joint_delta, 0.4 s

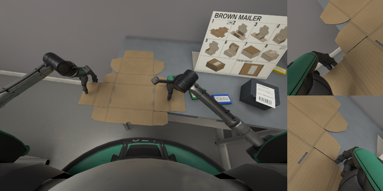R joints 13 36 -38 123 10 -85 52, 404 -134 18, -8 1 -100, 99 -8 -8, 54, tips 15 0 124, 16 94 126, 6 43 74, -10 40 66, -22 39 60. L joints 22 62 -34 108 52 -67 25, 437 297 17, -26 5 -97, -95 16 26, 79, tips 15 0 125, 24 -94 125, 6 -94 125, -10 -40 66, -22 -39 60. Torso joints 325. Base. Head 0 57. Camera 90 0 515, 50 0 -87, 0 -100 0

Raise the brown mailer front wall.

R451506497553458458559498t500500500i500497500m500500500r500500500l500500500 L500500500500499500500501t500500500i500500500m500500500r500500500l500500500 B500500500
